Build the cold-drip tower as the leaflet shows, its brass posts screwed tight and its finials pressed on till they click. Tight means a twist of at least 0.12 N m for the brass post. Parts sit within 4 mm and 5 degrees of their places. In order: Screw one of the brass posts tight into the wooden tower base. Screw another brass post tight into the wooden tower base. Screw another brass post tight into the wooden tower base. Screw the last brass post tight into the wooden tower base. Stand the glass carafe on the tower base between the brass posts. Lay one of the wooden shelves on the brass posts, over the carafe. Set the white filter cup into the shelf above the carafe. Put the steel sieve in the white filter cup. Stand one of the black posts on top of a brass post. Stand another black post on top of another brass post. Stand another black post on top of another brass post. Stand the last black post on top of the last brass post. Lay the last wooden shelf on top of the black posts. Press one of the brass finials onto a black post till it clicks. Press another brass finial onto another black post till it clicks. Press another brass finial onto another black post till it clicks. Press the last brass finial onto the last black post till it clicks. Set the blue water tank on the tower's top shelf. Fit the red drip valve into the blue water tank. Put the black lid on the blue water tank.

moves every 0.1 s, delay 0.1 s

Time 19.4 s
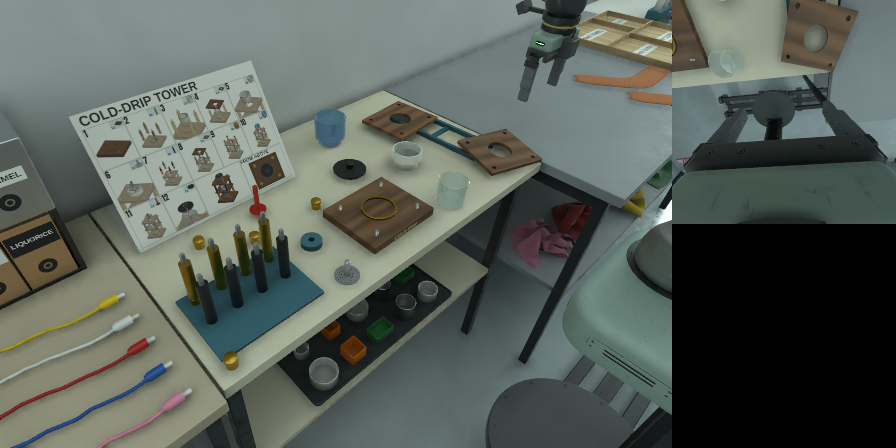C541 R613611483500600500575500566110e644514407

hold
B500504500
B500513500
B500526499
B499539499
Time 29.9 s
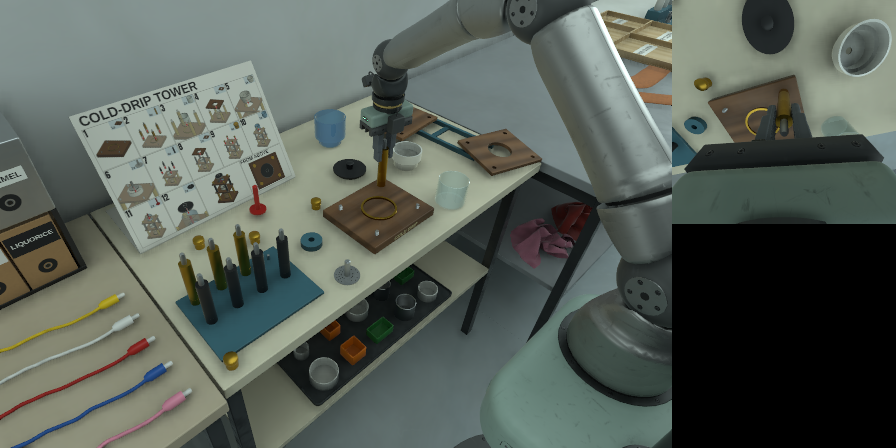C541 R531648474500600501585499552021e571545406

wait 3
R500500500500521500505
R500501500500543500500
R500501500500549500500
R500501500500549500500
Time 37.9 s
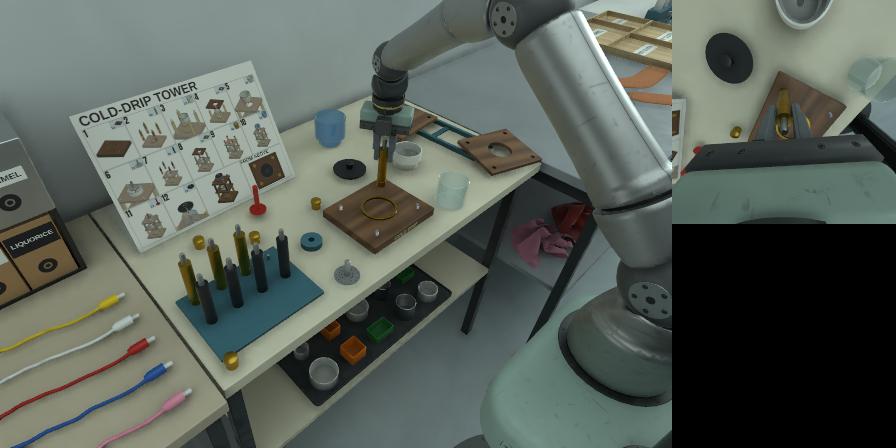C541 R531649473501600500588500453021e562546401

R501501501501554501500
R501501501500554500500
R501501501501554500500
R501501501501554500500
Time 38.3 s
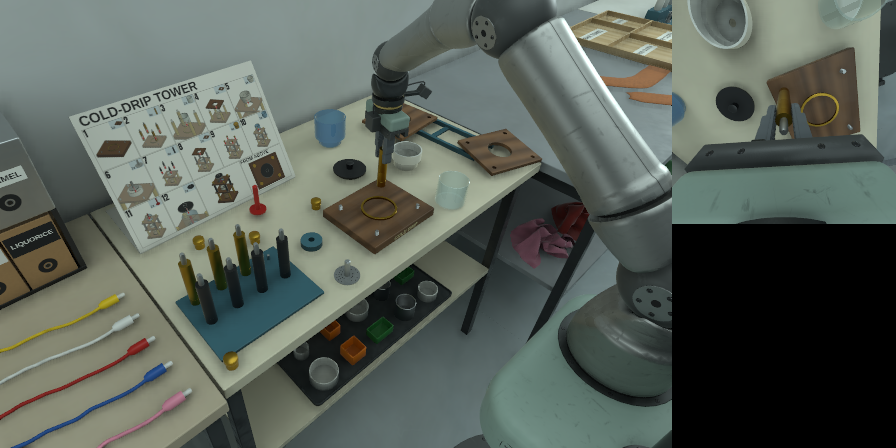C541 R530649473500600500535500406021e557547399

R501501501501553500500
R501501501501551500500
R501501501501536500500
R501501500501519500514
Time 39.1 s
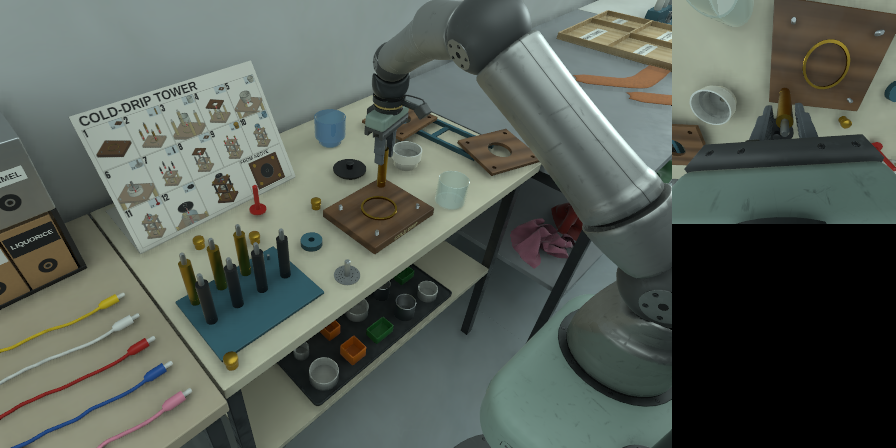C541 R530649474500600501441501419031e550550395

R500500500500478500500
R500499500500459499500
R500499500500451499500
R499500500500449500500
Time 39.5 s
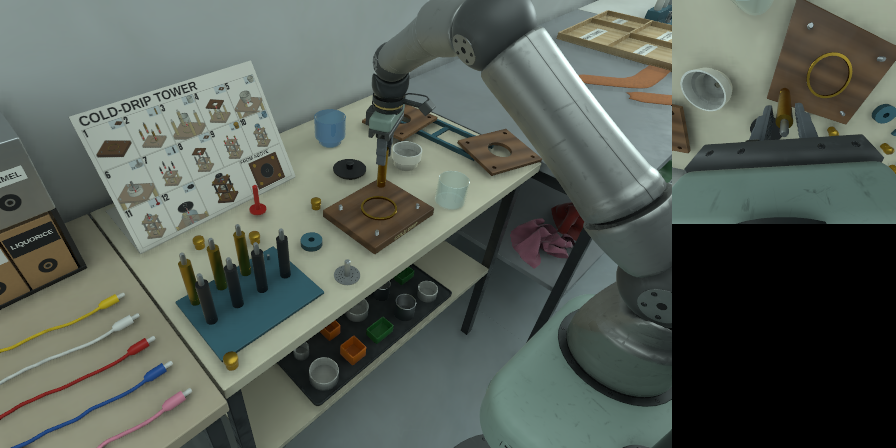C541 R530649474500600501470501405031e552549396

R500501500500449500500
R500500500500450500500
R500500500500450499500
R500500500500449499500
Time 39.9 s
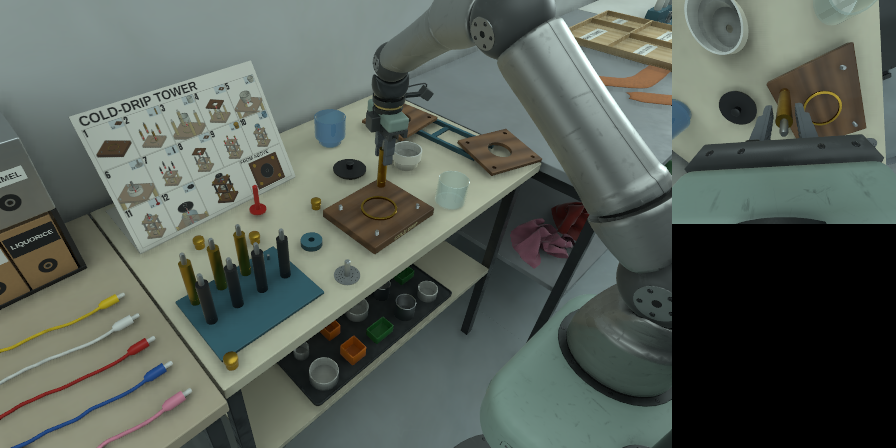C541 R530649473500600501546501411031e558546399

R500500500499449500500
R500500500499450500500
R500500500500450499500
R500500499500449499500
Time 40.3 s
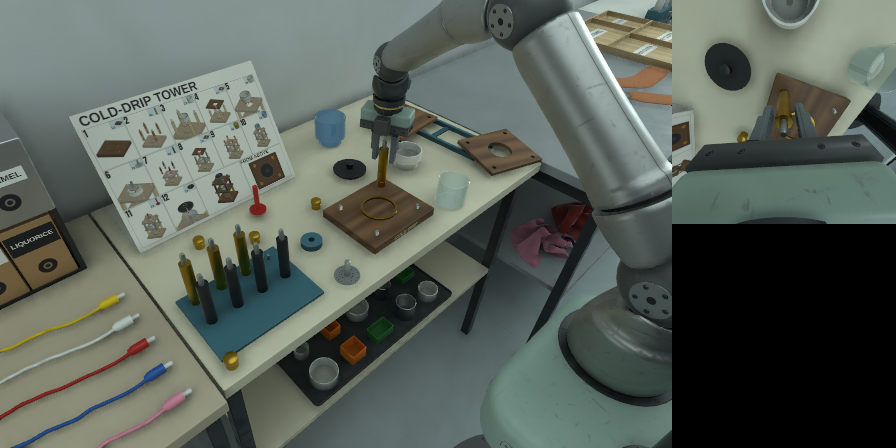C541 R531649474500600501595500470031e564545403

R500500500500449500500
R500500500500450500500
R500500500500450499500
R500500500500449499500
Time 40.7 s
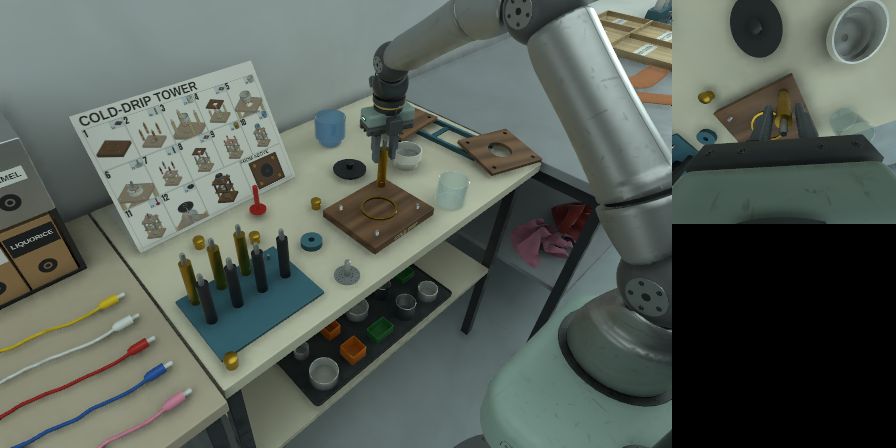C541 R531649474500600501589499546031e570545406

R500500501499449499500
R501500500499450499500
R500501500500450500500
R500500500500450500500
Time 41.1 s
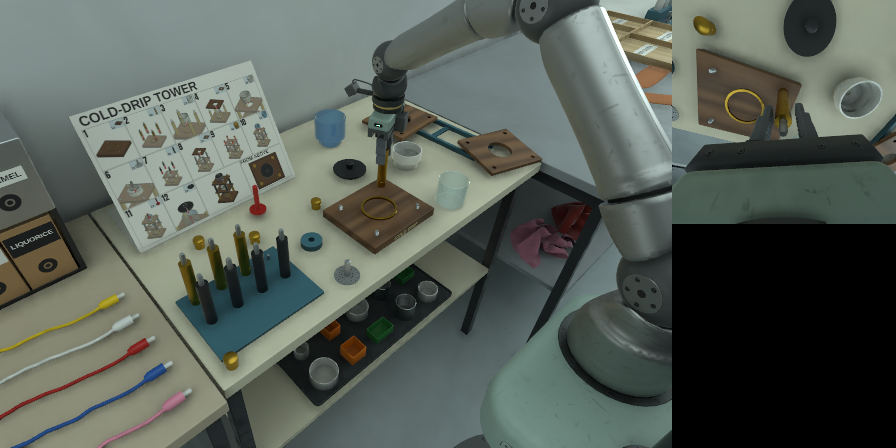C541 R531649475501600501531499595031e575545409

R500500500500449500500
R500500500500449500500
R500499500500450499500
R499499500500450499500
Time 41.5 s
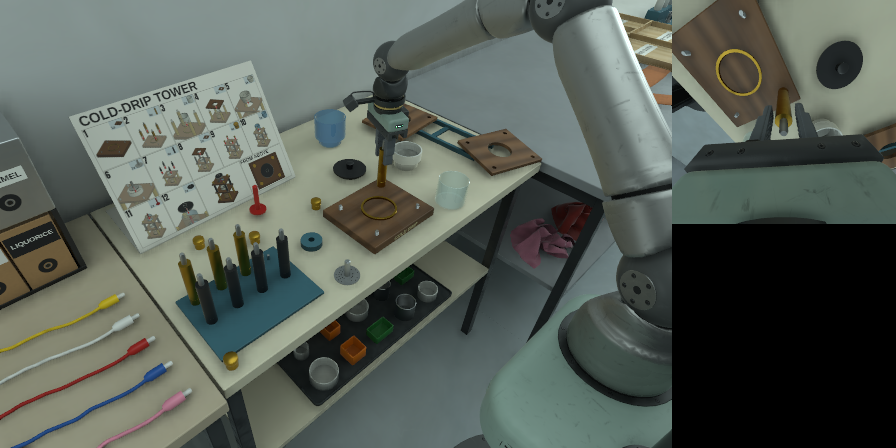C541 R531649475500600501455499589031e582547413

R500500500500449500500
R501501500500449500500
R500501500500450500500
R499501500500453499500
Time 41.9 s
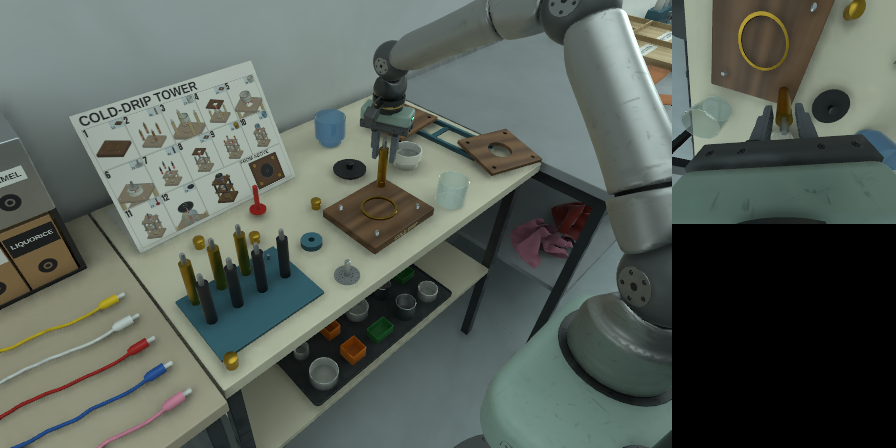C541 R530649475500600501405500531031e587549416

R500500500500471499500
R500500500
hold
hold
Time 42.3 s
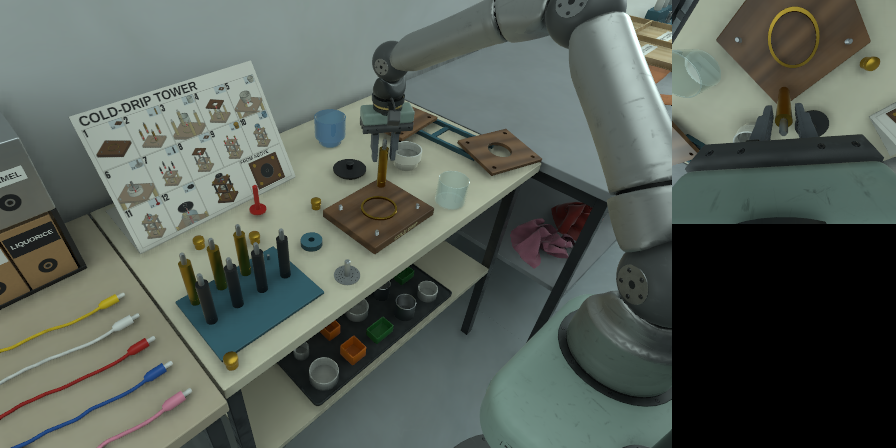C541 R530649474500600501401501487031e590550418

R500500500500500500486
hold
hold
hold
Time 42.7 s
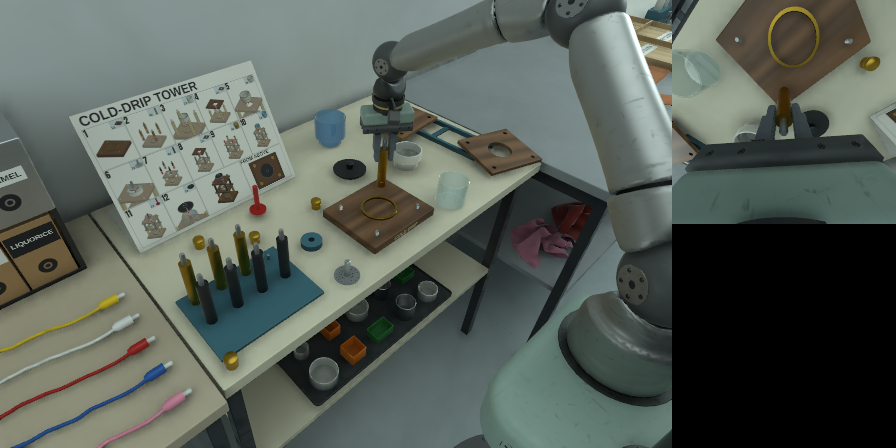C541 R530649474500600501401500487022e590550418

R500500500500513500494
R500501500500534501500
R500501500500549501500e491496495
R500501500500553500500
